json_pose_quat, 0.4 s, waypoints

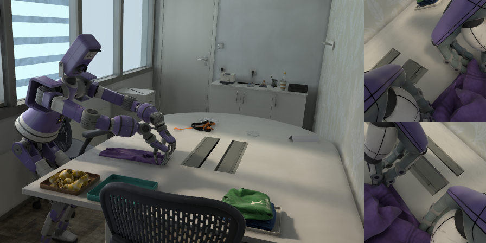R 707 -25 17, -1 0 -100, 94 35 -1, 18, tips 14 29 124, 21 62 126, 4 62 125, -13 59 122. L 707 89 30, 0 0 -100, -94 34 0, 0, tips 16 -39 125, 22 -51 126, 6 -50 126, -13 -47 122. Base. Camera 1359 -1879 782, -27 93 -26, 95 29 6
{"right": {"position": [0.707, -0.025, 0.017], "rotation": [0.005, -0.572, -0.820, 0.005], "gripper": 0.018, "thumb": [0.014, 0.029, 0.124], "index": [0.021, 0.062, 0.126], "middle": [0.004, 0.062, 0.125], "ring": [-0.013, 0.059, 0.122]}, "left": {"position": [0.707, 0.089, 0.030], "rotation": [0.001, -0.575, 0.818, 0.000], "gripper": 0.000, "thumb": [0.016, -0.039, 0.125], "index": [0.022, -0.051, 0.126], "middle": [0.006, -0.050, 0.126], "ring": [-0.013, -0.047, 0.122]}, "base": [0.000, 0.000, 0.000]}

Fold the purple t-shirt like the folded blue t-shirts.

{"right": {"position": [0.707, -0.025, 0.013], "gripper": 0.000, "thumb": [0.015, 0.031, 0.124], "index": [0.021, 0.051, 0.126], "middle": [0.004, 0.053, 0.125], "ring": [-0.013, 0.049, 0.121]}, "left": {"position": [0.708, 0.089, 0.029], "thumb": [0.018, -0.070, 0.110], "index": [0.019, -0.033, 0.118], "middle": [0.005, -0.040, 0.121]}}
